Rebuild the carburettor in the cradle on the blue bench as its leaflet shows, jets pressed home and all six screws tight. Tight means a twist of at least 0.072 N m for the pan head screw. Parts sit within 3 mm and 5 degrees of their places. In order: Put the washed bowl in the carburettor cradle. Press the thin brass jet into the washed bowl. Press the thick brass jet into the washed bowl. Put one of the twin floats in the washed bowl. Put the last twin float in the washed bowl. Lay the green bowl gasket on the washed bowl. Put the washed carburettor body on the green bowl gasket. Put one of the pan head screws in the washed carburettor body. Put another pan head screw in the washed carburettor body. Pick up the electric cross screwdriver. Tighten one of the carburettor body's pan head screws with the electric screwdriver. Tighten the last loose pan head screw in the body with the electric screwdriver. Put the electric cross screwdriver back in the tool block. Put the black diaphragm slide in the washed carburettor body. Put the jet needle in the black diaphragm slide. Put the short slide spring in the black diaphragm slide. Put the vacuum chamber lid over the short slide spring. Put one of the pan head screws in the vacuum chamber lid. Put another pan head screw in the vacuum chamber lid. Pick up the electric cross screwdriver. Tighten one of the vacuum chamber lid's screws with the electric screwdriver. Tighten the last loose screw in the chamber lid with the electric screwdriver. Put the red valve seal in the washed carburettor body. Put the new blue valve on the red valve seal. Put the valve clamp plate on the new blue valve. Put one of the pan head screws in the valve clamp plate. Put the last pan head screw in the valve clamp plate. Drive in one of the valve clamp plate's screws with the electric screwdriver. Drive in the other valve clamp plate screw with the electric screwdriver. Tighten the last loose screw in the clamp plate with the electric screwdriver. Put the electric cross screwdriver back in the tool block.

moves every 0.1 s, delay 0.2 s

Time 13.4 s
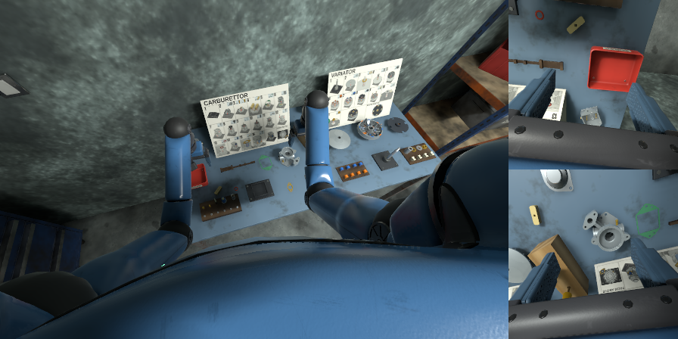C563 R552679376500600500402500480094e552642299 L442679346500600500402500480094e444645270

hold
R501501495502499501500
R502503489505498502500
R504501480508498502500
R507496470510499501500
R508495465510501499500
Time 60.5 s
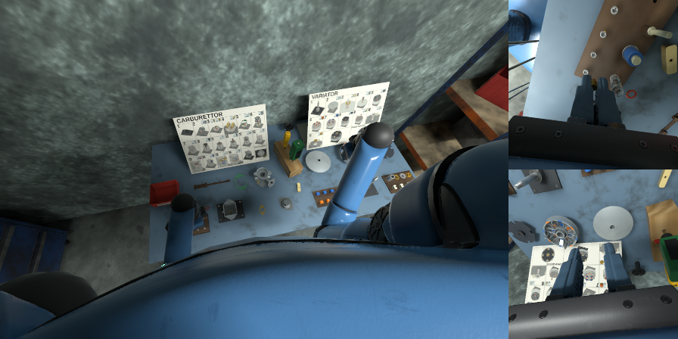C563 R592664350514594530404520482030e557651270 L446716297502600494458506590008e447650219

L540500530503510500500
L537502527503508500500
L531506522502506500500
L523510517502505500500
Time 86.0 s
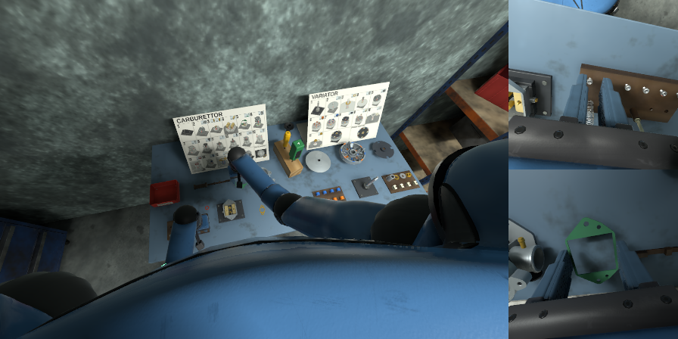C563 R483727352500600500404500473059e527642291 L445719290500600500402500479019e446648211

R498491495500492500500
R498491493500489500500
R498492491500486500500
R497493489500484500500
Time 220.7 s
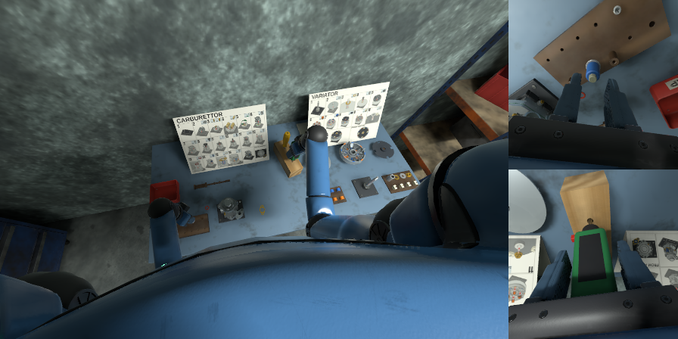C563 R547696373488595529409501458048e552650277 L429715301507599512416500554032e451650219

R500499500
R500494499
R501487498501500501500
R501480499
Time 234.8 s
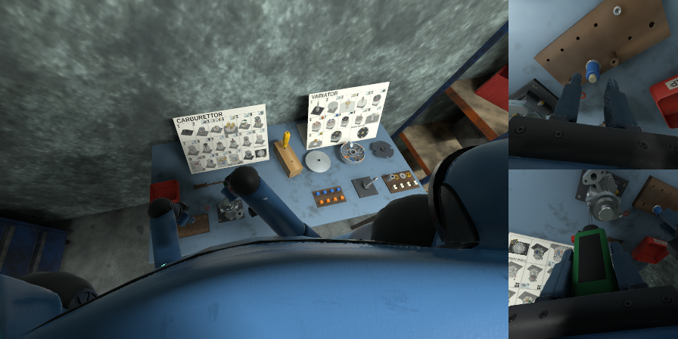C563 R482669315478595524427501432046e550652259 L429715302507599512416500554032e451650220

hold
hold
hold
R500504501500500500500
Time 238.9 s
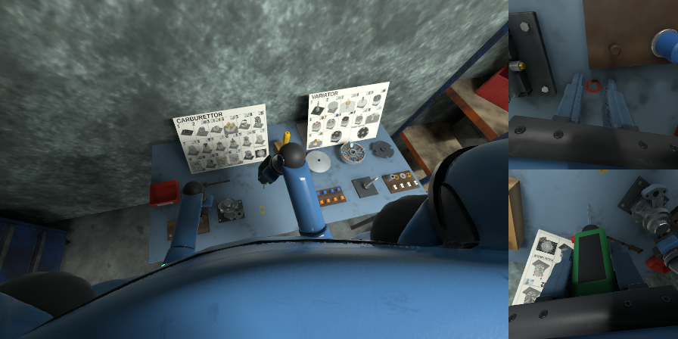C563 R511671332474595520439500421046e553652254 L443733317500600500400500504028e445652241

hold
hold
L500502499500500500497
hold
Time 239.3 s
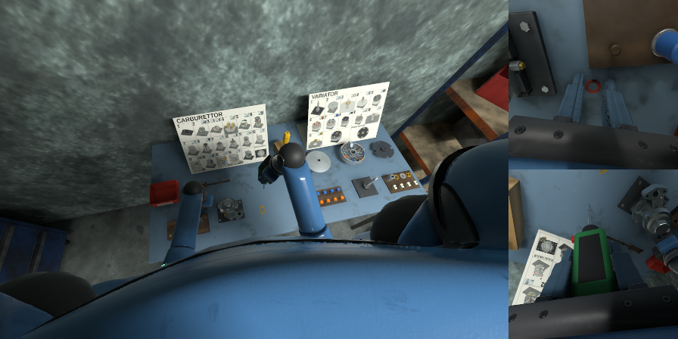C563 R511671332474595520439500421046e552652254 L443733318500600500400500504022e445652241

L500502499500500500497
L500499499
L500494500
L500487501
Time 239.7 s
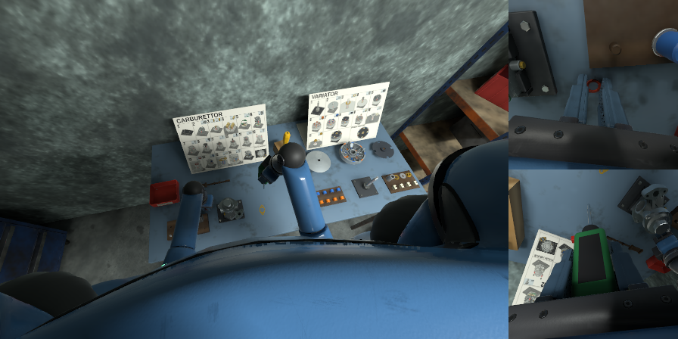C563 R511671332474595520439500421046e552652254 L443733317500600500400500504018e445652241

L500485500
L500488499500500500496
L500494499500500500509
hold
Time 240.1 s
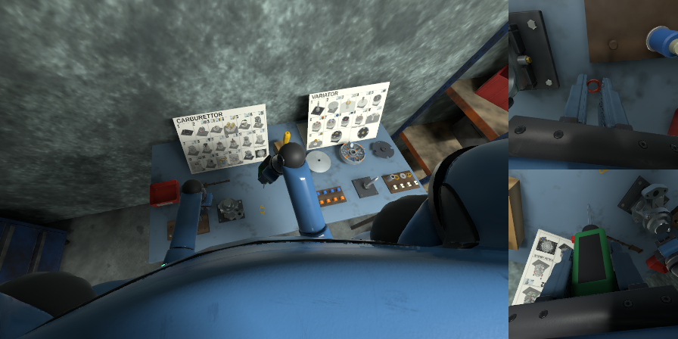C563 R511671332474595520439500421046e553652254 L443728317500600500400500504019e446652239

hold
hold
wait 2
L503492494500499500500
L505485488500497500500
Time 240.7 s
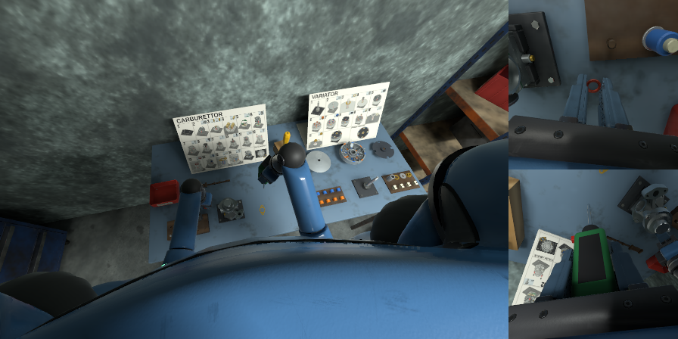C563 R511671332474595520439500421046e553652254 L443727317500600500400500504019e446652239

L509481480499494500500
L513480474499492500500
L518478470499489500500
L523476468499486501500
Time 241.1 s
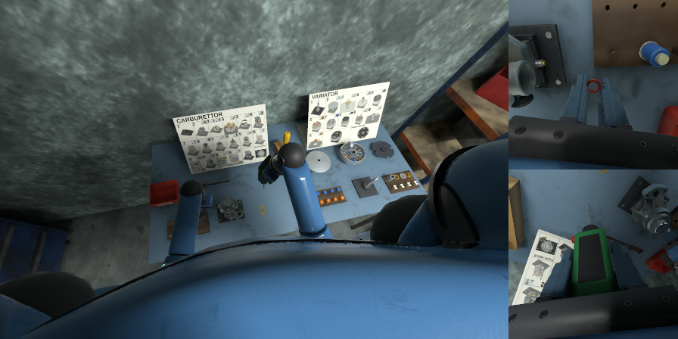C563 R511671332474595520439500421046e553652254 L446721312500600500400500499019e446652233

L529476472498484501500
L535479479498483501500
L540482489498483501500
L543485499499484501500
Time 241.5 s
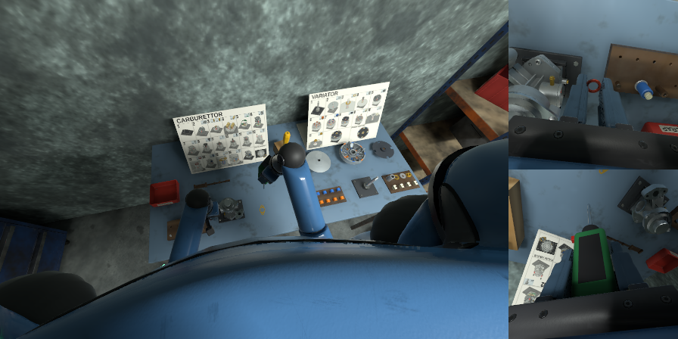C563 R511671332474595520439500421046e553652254 L458710298498600498403498476019e442651221

L542493509499485501500
L538500517499487501500
L530505520500491501500
L522510518500494501500
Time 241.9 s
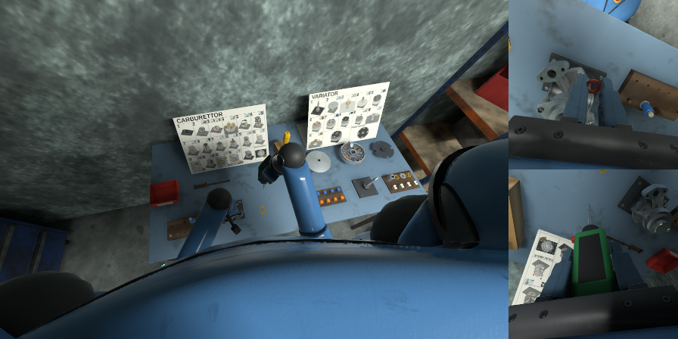C563 R511671332475595520439500421046e553652254 L476705299496600496412495454019e444652232

L512514511500496500500
L504514504
L500509500
hold
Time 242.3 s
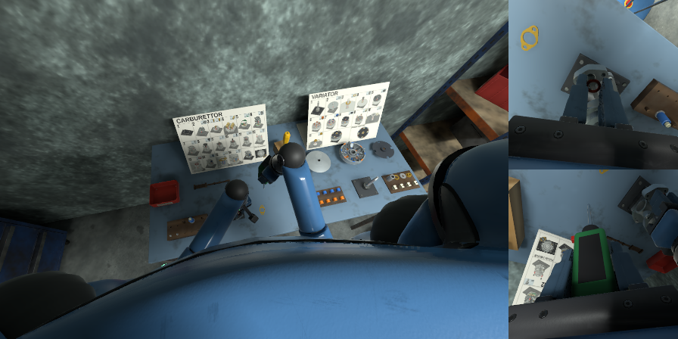C563 R511671332474595520439500421046e552652254 L484709305495600495416493446019e447652238

hold
hold
hold
hold
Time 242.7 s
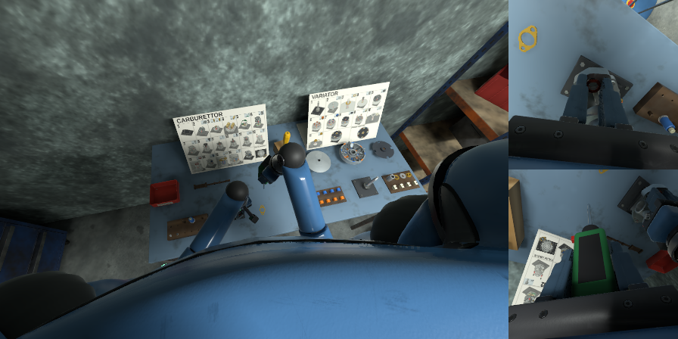C563 R511671332474595520439500421046e553652254 L484712306496600496416494446019e447652239

L500501500
L500502499499501501500
L500502499
L501503500500500500514
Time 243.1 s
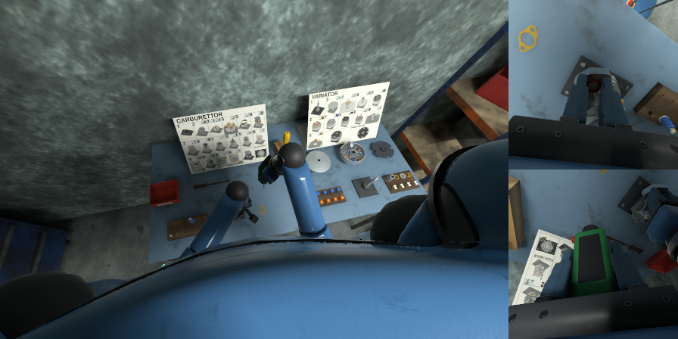C563 R511671332474595520439500421046e553652254 L484712306495600496416494446019e447652239

L501502500500500500506
L500501500
hold
hold
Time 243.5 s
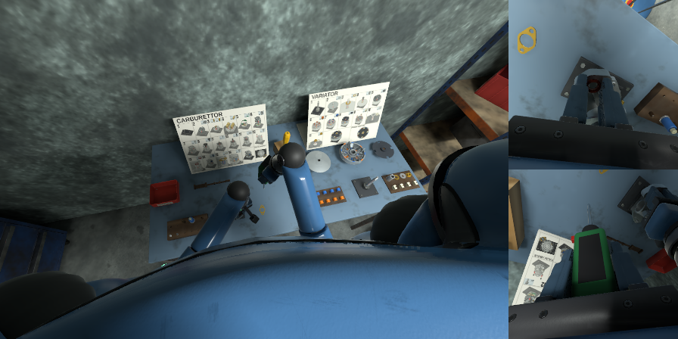C563 R511671332474595520439500421046e553652254 L484713306494600495416493447025e448652239

hold
L499499499
L499491499
L498483498500499500507
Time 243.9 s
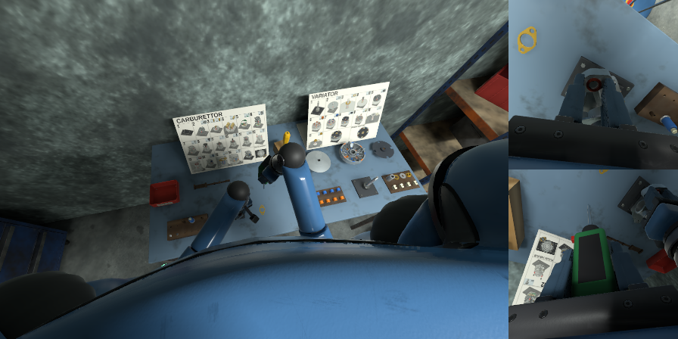C563 R511671332474595520439500421046e553652254 L484713306495600495416493447025e448652239

L490483489501496500500
L480489479503493500500
L470496476504489500500
R500498499 L462501479504485501500
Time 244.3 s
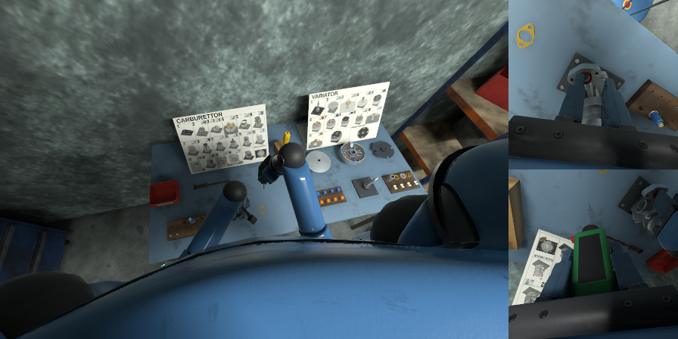C563 R511671332474595520439500421046e552652254 L479706301495600497419494442029e444652232

L457503487504483501500
L456503495504483502500
L455503501503483503500
L454504506503482503500
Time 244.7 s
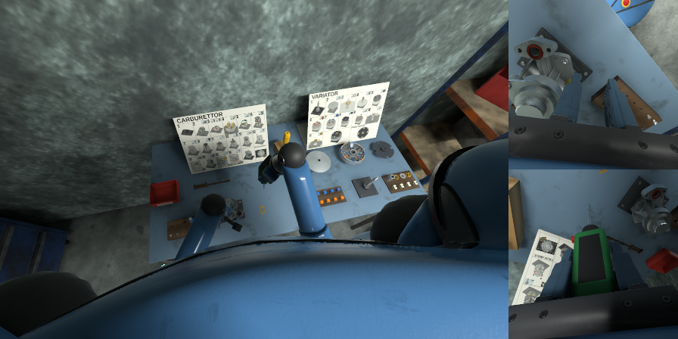C563 R511671332474595520439500421046e553652255 L462707295494600502436498424032e440650218

L454506510503482503500
L455507511503484503500
L460508511502487503500
L466509510502489503500
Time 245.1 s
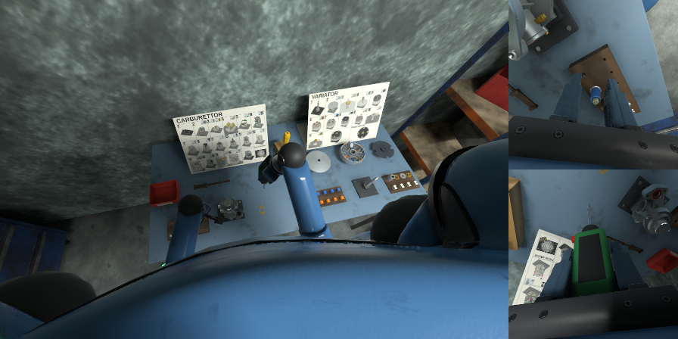C563 R511671332474595520439500421046e552652254 L441709298490599504458499409032e445650216

L476511507501493502500
L485511505501496501500
L493506502
hold
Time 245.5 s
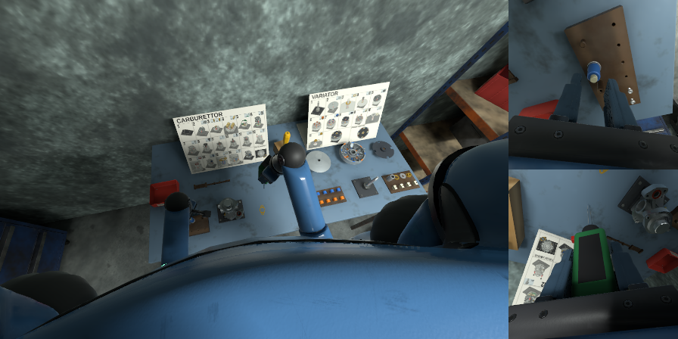C563 R511671332474595520439500421046e553652254 L430714301488599504470500405032e448650220

L500500500500500501500
hold
L500501500
L499506500
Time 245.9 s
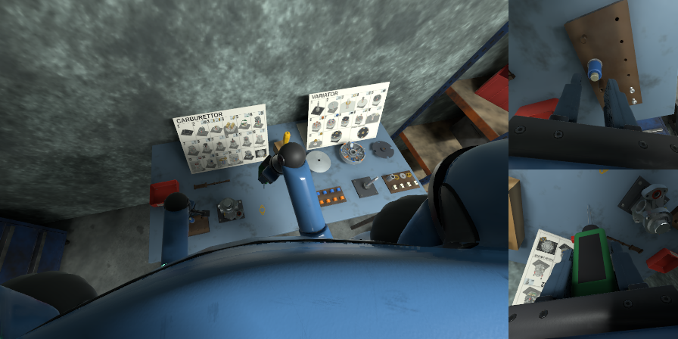C563 R511671332474595520439500421046e552652254 L429715302487599504470500405032e448650220

L499511499
L499513499
L500512499
L500510499
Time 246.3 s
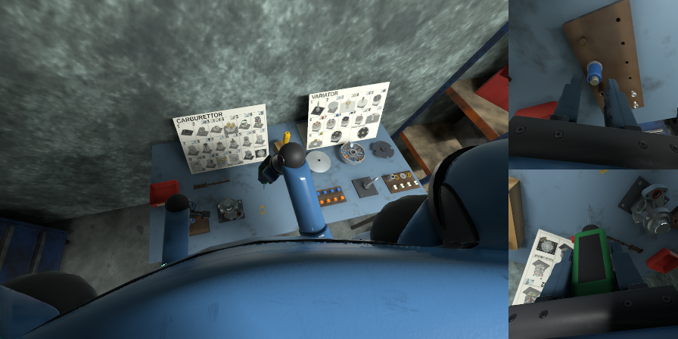C563 R511671332474595520439500421046e553652254 L429719301487599504470500405032e448650220

L500508499
hold
L500501500
L500500500500500500479
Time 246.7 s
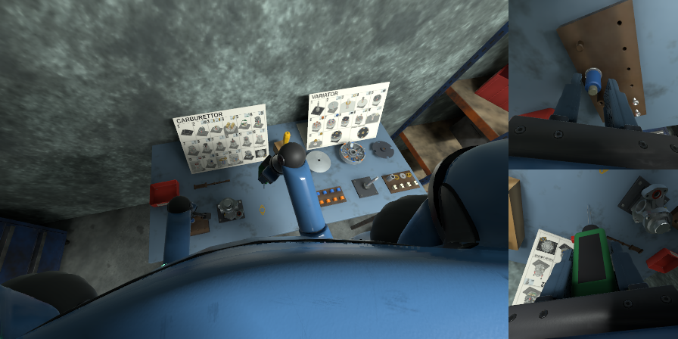C563 R511671332474595520439500421046e553652254 L429722301486599504470500405032e448651221

hold
hold
hold
hold
hold
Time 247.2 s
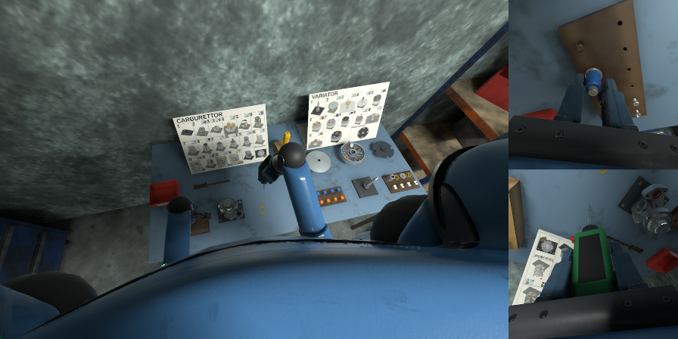C563 R511671332474595520439500421046e553652254 L429723301486599504470500405019e448651221

L500499500
L500494500
L500488500
L500486499
L500487499
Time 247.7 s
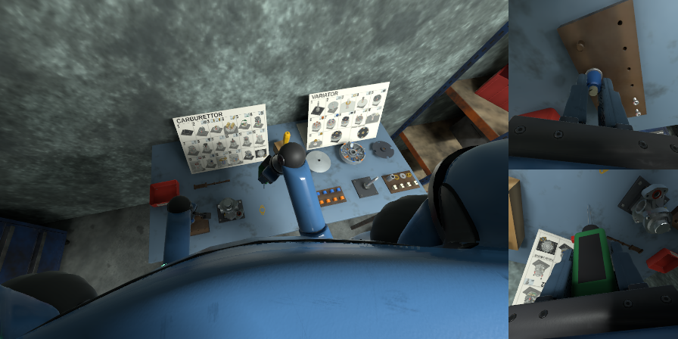C563 R511671332474595520439500421046e553652254 L429721301486599504470500405019e448651221

L500492499
hold
hold
L507494499
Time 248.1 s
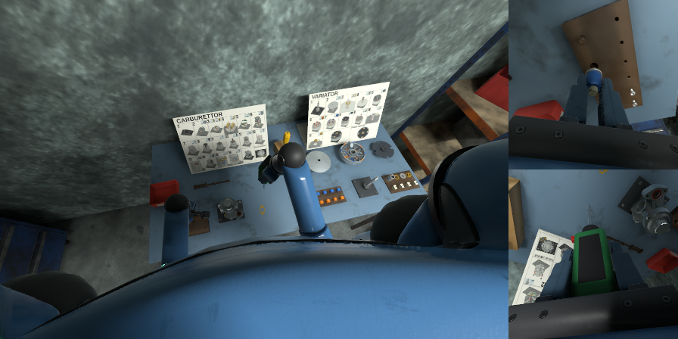C563 R511671332474595520439500421046e553652254 L429716301486599504470500405019e448650220

L515488498500501499500
L523487497500502498500
L531488496499503497500
L539488496499503497500
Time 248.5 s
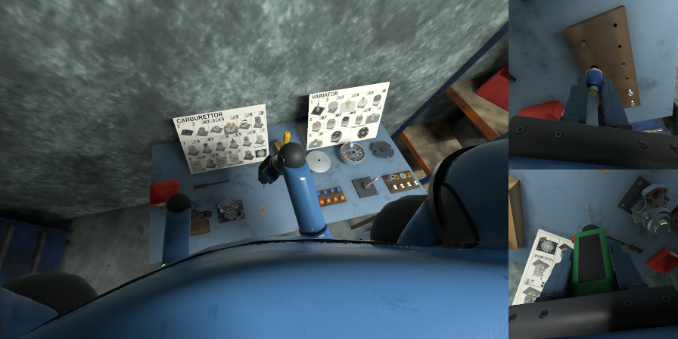C563 R511671332475595520439500421046e553652254 L432714301487599504469500405019e447650219

L544487496500504497500
L546487495500505497500
L546487494500506498500
L546487497500507499500
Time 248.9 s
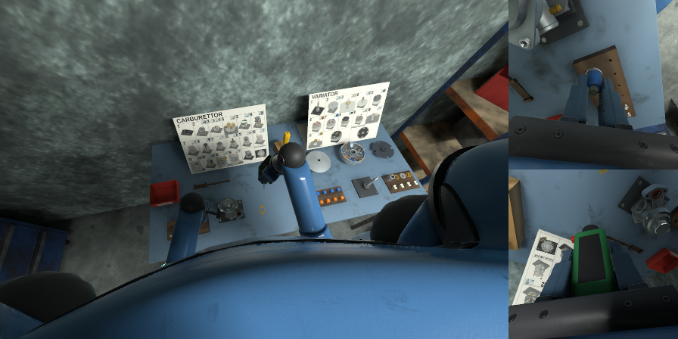C563 R511671332474595520439500421046e553652254 L451708299491599504464501407019e442650218

L546486502500507499500
L542486509500507501500
L537487515500507502500
L531490518500507502500
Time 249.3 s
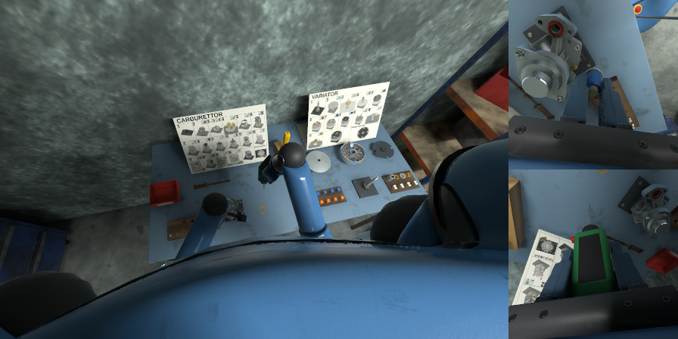C563 R511671332475595520439500421046e553652254 L469702298492600506455501411019e440651223

L523496517501505502500
L511506510501503502500
L502512503
L499508500
